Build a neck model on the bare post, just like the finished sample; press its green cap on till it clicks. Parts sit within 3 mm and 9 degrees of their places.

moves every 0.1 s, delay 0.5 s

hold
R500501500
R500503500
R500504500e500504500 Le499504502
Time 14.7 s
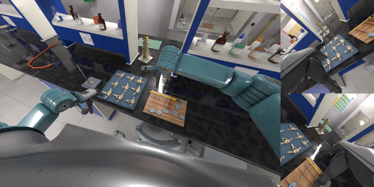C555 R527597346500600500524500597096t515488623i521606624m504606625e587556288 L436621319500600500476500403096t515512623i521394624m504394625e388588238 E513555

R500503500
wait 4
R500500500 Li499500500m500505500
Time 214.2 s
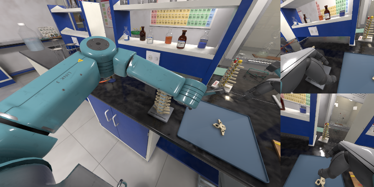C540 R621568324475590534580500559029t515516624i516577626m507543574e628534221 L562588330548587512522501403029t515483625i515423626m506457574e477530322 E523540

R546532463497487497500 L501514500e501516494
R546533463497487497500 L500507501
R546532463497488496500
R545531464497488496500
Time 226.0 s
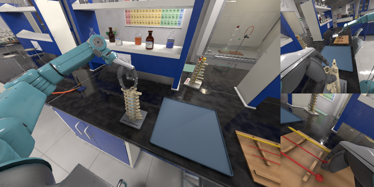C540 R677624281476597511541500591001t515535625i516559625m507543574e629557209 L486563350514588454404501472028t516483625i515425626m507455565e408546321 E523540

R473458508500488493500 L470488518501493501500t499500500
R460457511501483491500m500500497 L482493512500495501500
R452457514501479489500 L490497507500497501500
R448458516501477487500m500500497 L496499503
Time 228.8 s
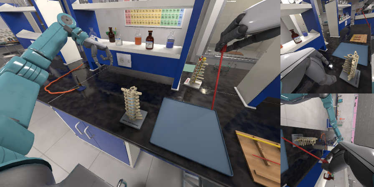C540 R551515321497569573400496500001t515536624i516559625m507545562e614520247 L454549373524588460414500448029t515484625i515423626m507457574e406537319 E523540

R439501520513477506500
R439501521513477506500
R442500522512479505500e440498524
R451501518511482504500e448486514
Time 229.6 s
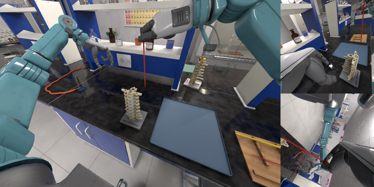C540 R497513339437536569425495434001t515536624i516559625m507545562e577532277 L454551373524588460414500448029t515484625i515423626m507457574e406538319 E523540

R500514501e507502500
R500513501e506503500
R500509501e504501500
R500507501e502502500
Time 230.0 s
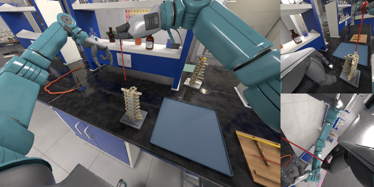C540 R483514344424526560438499422001t515536624i516559625m507545562e565527279 L454549373524588460414500448029t515484625i515423626m507457574e406537319 E523540

R500505500e502500500
L500500500
hold
hold
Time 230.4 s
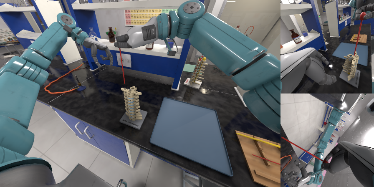C540 R482520344424525560438500422001t515536624i516559625m507545562e567529279 L454549373524588460414500448029t515484625i515423626m507457574e406537319 E523540

hold
R500506502497500500500
R500511505495500501500e497500500
R500513504
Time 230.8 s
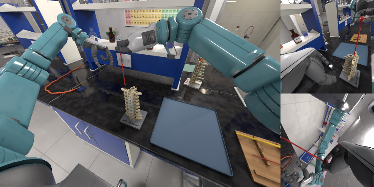C540 R482521344424525560438500422001t515536624i516559625m507545562e568529279 L454550373524588460414500448029t515484625i515423626m507457574e406537319 E523540

R500511502499500500500
R500508500
hold
R500501500
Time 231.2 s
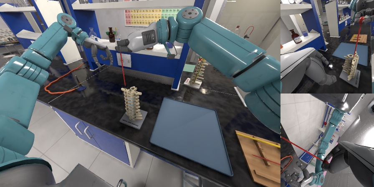C540 R482523345424527559438498422001t515536624i516559625m507545562e567529279 L454549373524588460414500448029t515484625i515423626m507457574e406537319 E523540

hold
hold
hold
R499502500
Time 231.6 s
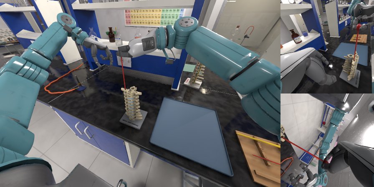C540 R482527346424528559438496422001t515536624i516559625m507545562e567530279 L454549373524588460414500448029t515484625i515423626m507457574e406537319 E523540

R498505499
R499509499
R500514499
R500521499
R500527500
R500531500e506515500
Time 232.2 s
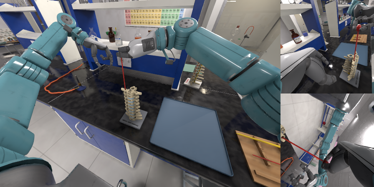C540 R482528346424528559438496422001t515536624i516559625m507545562e567531279 L454549373524588460414500448029t515484625i515423626m507457574e406537319 E523540

R499532500
R500533500
R500533500
R501533500
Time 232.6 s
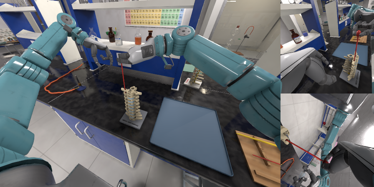C540 R482535345424528559438496422001t515536624i516559625m507545562e570537280 L454549373524588460414500448029t515484625i515423626m507457574e406537319 E523540

R501533499
R501532500e501516497
R500529501
R499522501
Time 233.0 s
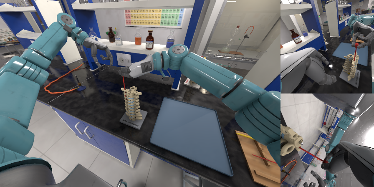C540 R482549345424528559438496422001t515536624i516559625m507545562e571545279 L454549373524588460414500448029t515484625i515423626m507457574e406537319 E523540

R499514500
R500508501500501499500
R500505500
hold
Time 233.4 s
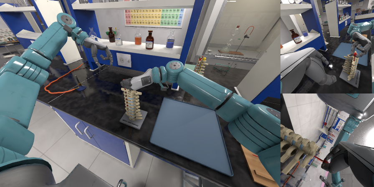C540 R482563345424528559438496422001t515536624i516559625m507545562e571553278 L454549373524588460414500448029t515484625i515423626m507457574e406537319 E523540

hold
hold
Rt501505499i501495499
R501499500t501500500i500499500
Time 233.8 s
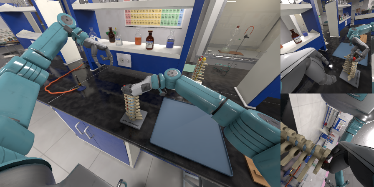C540 R482569346425528559437496422001t515536624i516559625m507545562e571555278 L454550373524588460414500448029t515484625i515423626m507457574e406537319 E523540

Rt500499500i500501500
Rt500498500i500501500
Rt500498500i500502500
R500499500t500498500i500503500
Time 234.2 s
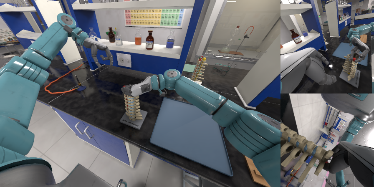C540 R482569345425528559437496422001t515536624i516559625m507545562e571555278 L454550373524588460414500448029t515484625i515423626m507457574e406537319 E523540

R503493498t500495500i499504500m500499504
R507484495
R512476492499501500500m500499508
R518472490496503499500t500498500i500501500
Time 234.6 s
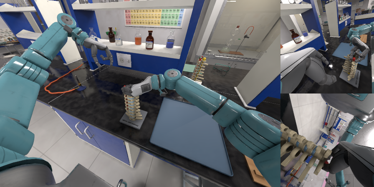C540 R482569345425528559437496422004t515533624i516561626m507545562e571555278 L454550373524588460414500448029t515484625i515423626m507457574e406537319 E523540

R532478486491510497500e540491487
R545487483486517495500m499501503
R555493480482522494500m499500502
R558494479479523493500m500500502e555458465
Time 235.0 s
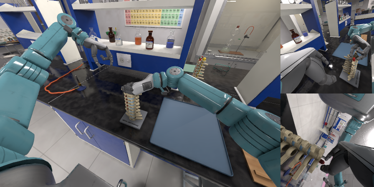C540 R485562343425529560437496423010t515529624i515565626m507543567e576553277 L454550373524588460414500448029t515484625i515423626m507457574e406537319 E523540

R558495478478524492500m500500502e546450461
R558495479478524492500e536449459
R559495480479524493500e526452459
R559496480479524493500e519455458
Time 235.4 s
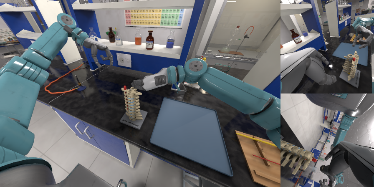C540 R503557337442545568420488441012t515528624i515566626m506544572e596545268 L454550373524588460414500448029t515484625i515423626m507457574e406537319 E523540

R559495481478524494500
R560496482478524495500
R561496482479524498500e510482466
R561496482479524502500e511489465
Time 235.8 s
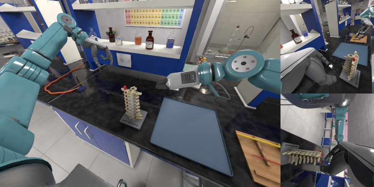C540 R530555328473571565404484478012t515528624i515566626m506543574e613524251 L454549373524588460414500448029t515484625i515423626m507457574e406537319 E523540

R563496482480524505500e511497468
R565496483481524508500e511503471
R565496483482524511500e511508472
R564496483483524514500e510510475
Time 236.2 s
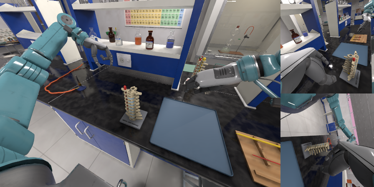C540 R556554318498589545402489517012t515528624i515566626m506543574e619513234 L454550373524588460414500448029t515484625i515423626m507457574e406537319 E523540

R564497483483525515500
R565497483483525515500
R565497482484524515500
R564497482484524515500
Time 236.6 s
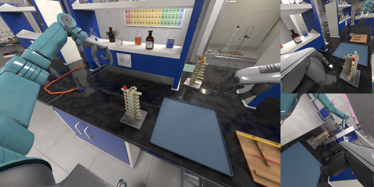C540 R584553309497598519416487553012t515528624i515566626m506543574e623513221 L454549373524588460414500448029t515484625i515423626m507457574e406537319 E523540

R561498483485523514500e503510501
R555500485486521512500e502509507
R542500488489516509500e500504508
R529499492492511506500
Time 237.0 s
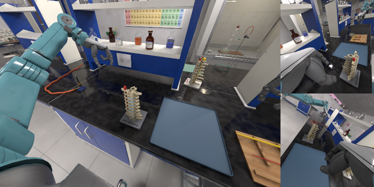C540 R610551301478597500445487582012t515528624i515566626m506543574e627519213 L454550373524588460414500448029t515484625i515423626m507457574e406537319 E523540

R517499496495506504500
R509500499498503502500
R504500500499502500500
hold
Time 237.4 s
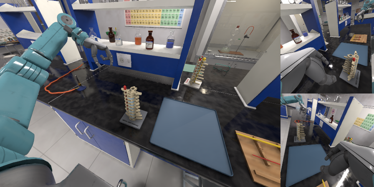C540 R632550293458590492474497597012t515528624i515566626m506543574e627522214 L454550373524588460414500448029t515484625i515423626m507457574e406537319 E523540

R500500500
hold
hold
B499493504
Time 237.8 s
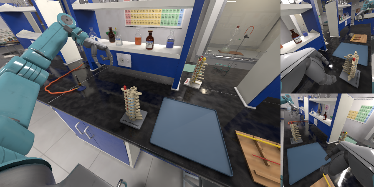C540 R637550292454588491481500598012t515528624i515566626m506543574e627522216 L454550373524588460414500448029t515484625i515423626m507457574e406537319 E523540

B498479511
B497465518
B497454523
B497446527
B496442530
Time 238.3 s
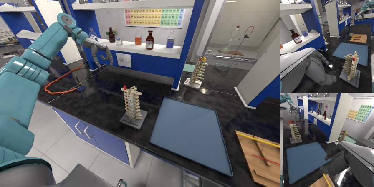C540 R638550292454588490481501598012t515528624i515566626m506543574e628522216 L454550373524588460414500448029t515484625i515423626m507457574e407537319 E523540

B496442530
B497446528
B497454524
B498465518
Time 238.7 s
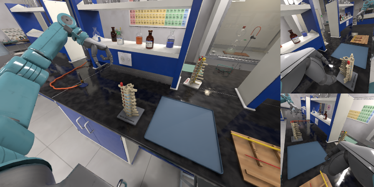C540 R637550292454588490481501598012t515528624i515566626m506543574e627522216 L454549373524588460414500448029t515484625i515423626m507457574e406537319 E523540

B499479511
hold
hold
hold
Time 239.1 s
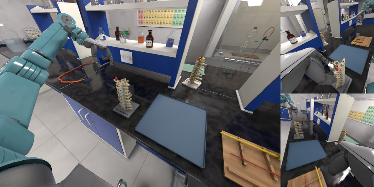C540 R637550292454588491481501598012t515528624i515566626m506543574e626522217 L454549373524588460414500448029t515484625i515423626m507457574e405537319 E523540

hold
hold
hold
hold
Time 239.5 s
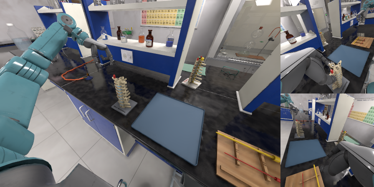C540 R637550292454588490481501598012t515528624i515566626m506543574e627522216 L454550373524588460414500448029t515484625i515423626m507457574e406537319 E523540

hold
hold
R501501500499501501500
R501504498495504503500
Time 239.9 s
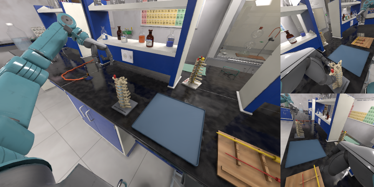C540 R637550292454588491481501598012t515528624i515566626m506543574e627522216 L454549373524588460414500448029t515484625i515423626m507457574e406537319 E523540

R502508496490509506500
R504515494482517511500
R505521491475524515500
R504525490471527517500e502512503
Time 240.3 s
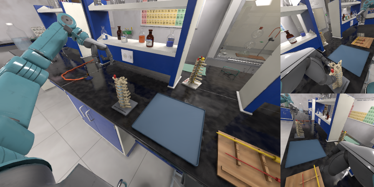C540 R638550292454588490481501598012t515528624i515566626m506543574e627522217 L454549373524588460414500448029t515484625i515423626m507457574e406537319 E523540

R504526490470528517500e502514503
R504526489470529516500e502510501
R504524488470529515500
R504524487470530513500
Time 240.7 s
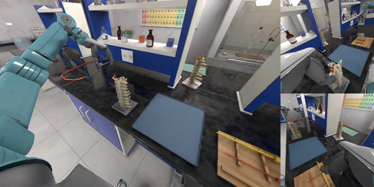C540 R638556289437576483502524597012t515528624i515566626m506543574e627523217 L454550373524588460414500448029t515484625i515423626m507457574e406537319 E523540

R504524486469530512500
R503524486469530511500
R502524486468530510500e503509494
R502524486468530508500e502510494
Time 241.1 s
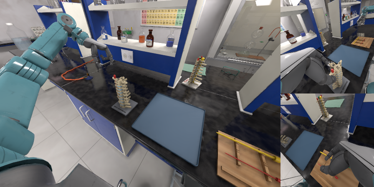C540 R639565284414550486528566570012t515528624i515566626m506543574e628528218 L454550373524588460414500448029t515484625i515423626m507457574e406537319 E523540

R502523485468530507500
R501522486467530506500
R501521486467530504500
R501521487467530503500
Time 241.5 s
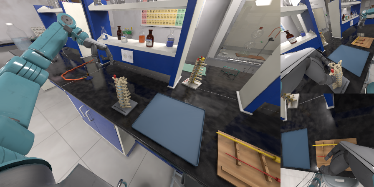C540 R640575279406533508534593517012t515528624i515566626m506543574e629531216 L454550373524588460414500448029t515484625i515423626m507457574e406537319 E523540

R501521487466530502500
R500520487466529500500
R499519487466529499500e500507502
R499519488466529498500
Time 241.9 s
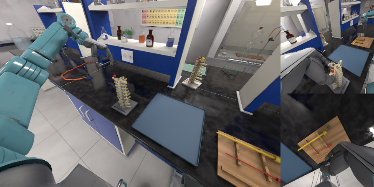C540 R640585274413534534519589459012t515528624i515566626m506543574e629534214 L454549373524588460414500448029t515484625i515423626m507457574e406537319 E523540

R500519489465528497500
R500519490464527496500
R500520491466526495500
R500521492473521496500
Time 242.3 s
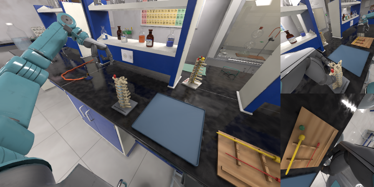C540 R641594269431554547490558419012t515528624i515566626m506543574e630535214 L454549373524588460414500448029t515484625i515423626m507457574e406537319 E523540

R500521495481515497500
R500517497490508499500
R500512499
R500506500
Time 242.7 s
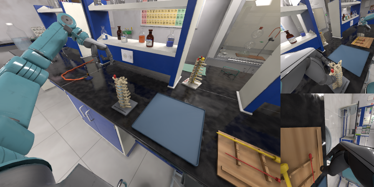C540 R642603264452580537456514411012t515528624i515566626m506543574e629538221 L454550373524588460414500448029t515484625i515423626m507457574e406537319 E523540

R500502500500500499500
hold
hold
R498504502
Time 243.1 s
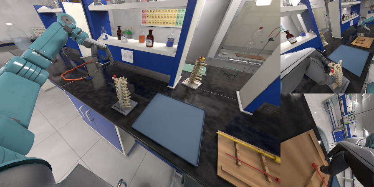C540 R642611262458586528444500417012t515528624i515566626m506543574e627543226 L454550373524588460414500448029t515484625i515423626m507457574e406537319 E523540

R496509504
R492516505
R490520506
R492519505
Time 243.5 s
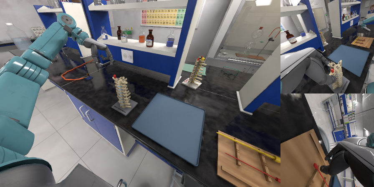C540 R642612262459587528444500417012t515528624i515566626m506543574e627543226 L454549373524588460414500448029t515484625i515423626m507457574e406537319 E523540

R495515503
R498511501
R500507501
R500504500
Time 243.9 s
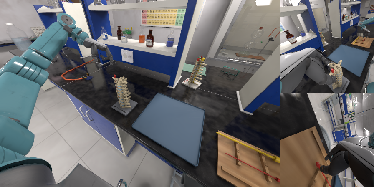C540 R639618264459587528444500417012t515528624i515566626m506543574e627546228 L454549373524588460414500448029t515484625i515423626m507457574e406537319 E523540

hold
hold
hold
R501501501t500505500i500495500
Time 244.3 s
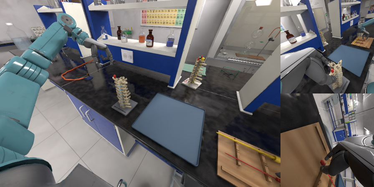C540 R638623265459587528444500417012t515528624i515566626m506543574e626549229 L454549373524588460414500448029t515484625i515423626m507457574e406537319 E523540

R501502501
Ri500494500
Rt500504500i500494500
Rt500504500i501494500
Rt501500500i500498500
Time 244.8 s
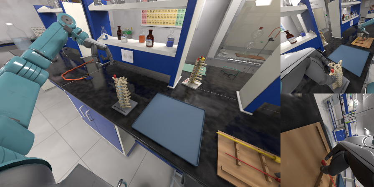C540 R638623265459587528444500417010t515529624i515565626m506543574e626549230 L454549373524588460414500448029t515484625i515423626m507457574e406537319 E523540

Rt501504499i501495498m500500499
R500498500t501508497i502491496m500500497
R500490500t501511496i502489496
R500479500i501490497m500500497
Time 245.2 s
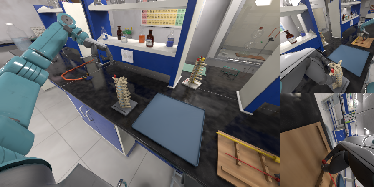C540 R638624265459587528444500417003t515533625i516559626m506543574e626550230 L454549373524588460414500448029t515484625i515423626m507457574e406537319 E523540

R499468502m500500497
R497460507502498499500m500500497
R494461521507493497500m500500497
R491467535511488494500
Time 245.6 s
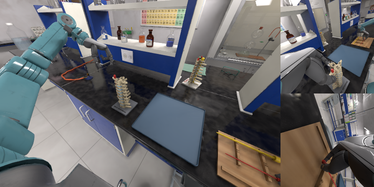C540 R638622265459587528444500417002t516534624i516557625m506544572e626549229 L454549373524588460414500448029t515484625i515423626m507457574e406537319 E523540

R488474549515484492500m500500497
R485479558519482491500
R482481560520481491500m500500497
R480480559520481491500e487483526
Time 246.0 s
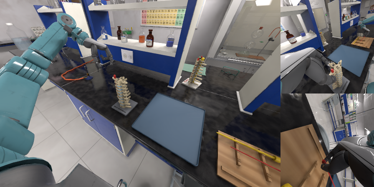C540 R637607269460586530448505415002t516534624i516557626m506544568e628540225 L454549373524588460414500448029t515484625i515423626m507457574e406537319 E523540

R477477558520480491500m500501497e486484525
R475474557520480491500e485485522
R473472555519481491500
R471469553519481491500
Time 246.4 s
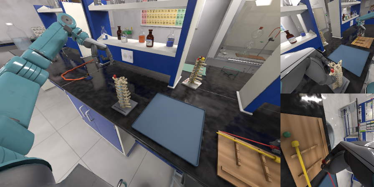C540 R631597293462582542473533410002t516534624i516557626m506544565e624534234 L454550373524588460414500448029t515484625i515423626m507457574e406537319 E523540

R468468548518481491500
R466466545518481492500
R463467542518482492500
R462467540517482492500e481485515
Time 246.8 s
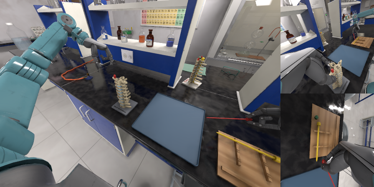C540 R621586318458574552505559420002t516534624i516557626m506545563e618527245 L454550373524588460414500448029t515484625i515423626m507457574e406537319 E523540

R459466539517481492500e478483516
R456465538517481492500e477486516
R455466534517482492500
R454467530517482492500
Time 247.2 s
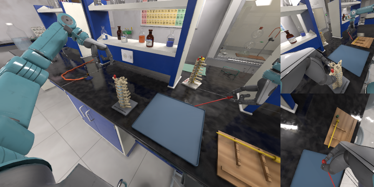C540 R606571338451565558534575443002t516534624i516557626m506545563e610522253 L454550373524588460414500448029t515484625i515423626m507457574e406537319 E523540

R451466525517481491500
R448465522517481492500
R446465521517482492500e477486509
R445466521516482492500
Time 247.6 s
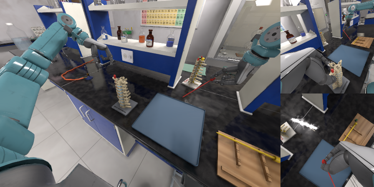C540 R587556354442558558555580475002t516534624i516557626m506545563e601516260 L454549373524588460414500448029t515484625i515423626m507457574e406537319 E523540

R444466518516482492500
R442467514517482492500
R440470509517482492500
R439474504517481492500e478491504
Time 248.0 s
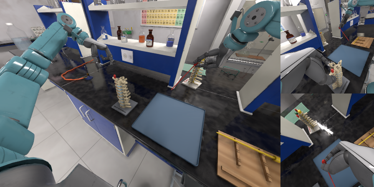C540 R565541364434552554567573512002t516534624i516557626m506545563e591511264 L454549373524588460414500448029t515484625i515423626m507457574e406537319 E523540

R437478500518481492500
R435481497518482492500
R433483494518482492500e481502506
R433486491517482492500e478501506
